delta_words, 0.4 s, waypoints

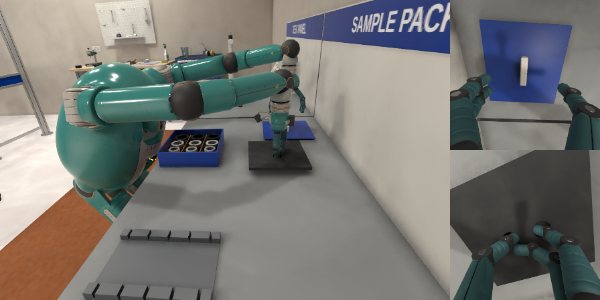R 159 368 724, 0 100 0, 37 0 93, 3, tips 0 -16 147, 12 19 148, -12 -11 128. L 246 299 992, 0 100 0, -99 0 11, 109, tips 0 64 146, 12 -62 147, -12 -63 147. Base. Camera 1247, -2 43 90, 100 5 0

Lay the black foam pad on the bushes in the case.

R left 24 up 47 away 7 close 3t500510497i500489497m500499499 L right 4 down 17 near 2 close 30t500489500i500520500m500520500
